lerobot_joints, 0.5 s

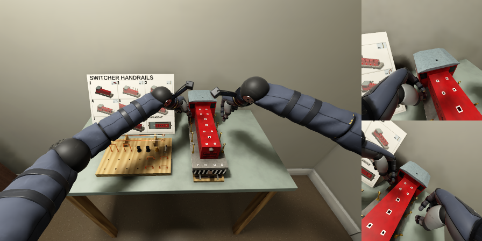R joints 81 46 -77 100 -126 71 -123, 625 -192 974, 5 5 -100, 100 0 5, 4, tips 15 32 125, 16 60 125, 6 43 74, -10 40 66, -21 39 59. L joints 69 13 -66 70 49 -56 69, 692 -56 934, 0 -53 -85, -100 -6 4, 0, tips 15 -41 124, 17 -54 126, 6 -43 68, -10 -41 61, -21 -40 55. Torso joints 657. Base. Camera 135 -2 1377, 76 -2 -65, -2 -100 0
{"right_j1.pos": 81.2, "right_j2.pos": 46.4, "right_j3.pos": -77.2, "right_j4.pos": 100.4, "right_j5.pos": -126.0, "right_j6.pos": 71.5, "right_j7.pos": -122.8, "right_grip.pos": 5, "right_thumb_x.pos": 15.4, "right_thumb_y.pos": 32.5, "right_thumb_z.pos": 124.8, "right_index_x.pos": 15.8, "right_index_y.pos": 60.4, "right_index_z.pos": 125.4, "right_middle_x.pos": 6.5, "right_middle_y.pos": 43.3, "right_middle_z.pos": 74.2, "right_ring_x.pos": -9.6, "right_ring_y.pos": 39.8, "right_ring_z.pos": 66.4, "right_little_x.pos": -21.0, "right_little_y.pos": 39.4, "right_little_z.pos": 59.4, "left_j1.pos": 69.4, "left_j2.pos": 12.7, "left_j3.pos": -66.0, "left_j4.pos": 69.8, "left_j5.pos": 49.3, "left_j6.pos": -56.5, "left_j7.pos": 68.6, "left_grip.pos": 0, "left_thumb_x.pos": 15.2, "left_thumb_y.pos": -41.4, "left_thumb_z.pos": 124.5, "left_index_x.pos": 16.6, "left_index_y.pos": -54.3, "left_index_z.pos": 125.7, "left_middle_x.pos": 6.1, "left_middle_y.pos": -43.4, "left_middle_z.pos": 67.9, "left_ring_x.pos": -9.6, "left_ring_y.pos": -40.7, "left_ring_z.pos": 60.7, "left_little_x.pos": -21.3, "left_little_y.pos": -40.1, "left_little_z.pos": 54.7, "t1.pos": 656.6, "forward.pos": 0.0, "left.pos": 0.0, "turn_left.pos": 0.0}

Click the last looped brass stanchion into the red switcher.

{"right_j1.pos": 81.2, "right_j2.pos": 46.3, "right_j3.pos": -77.2, "right_j4.pos": 100.3, "right_j5.pos": -126.0, "right_j6.pos": 71.5, "right_j7.pos": -122.8, "right_grip.pos": 5, "right_thumb_x.pos": 15.5, "right_thumb_y.pos": 32.2, "right_thumb_z.pos": 124.1, "right_index_x.pos": 15.3, "right_index_y.pos": 60.0, "right_index_z.pos": 125.3, "right_middle_x.pos": 6.4, "right_middle_y.pos": 43.5, "right_middle_z.pos": 73.7, "right_ring_x.pos": -9.6, "right_ring_y.pos": 39.7, "right_ring_z.pos": 66.5, "right_little_x.pos": -20.8, "right_little_y.pos": 39.4, "right_little_z.pos": 59.5, "left_j1.pos": 69.2, "left_j2.pos": 12.5, "left_j3.pos": -66.0, "left_j4.pos": 69.1, "left_j5.pos": 49.3, "left_j6.pos": -56.0, "left_j7.pos": 68.2, "left_grip.pos": 0, "left_thumb_x.pos": 16.0, "left_thumb_y.pos": -45.6, "left_thumb_z.pos": 123.3, "left_index_x.pos": 17.1, "left_index_y.pos": -50.1, "left_index_z.pos": 124.4, "left_middle_x.pos": 6.0, "left_middle_y.pos": -43.2, "left_middle_z.pos": 68.5, "left_ring_x.pos": -9.7, "left_ring_y.pos": -40.8, "left_ring_z.pos": 61.0, "left_little_x.pos": -21.1, "left_little_y.pos": -40.1, "left_little_z.pos": 54.6, "t1.pos": 656.5, "forward.pos": 0.0, "left.pos": 0.0, "turn_left.pos": 0.0}
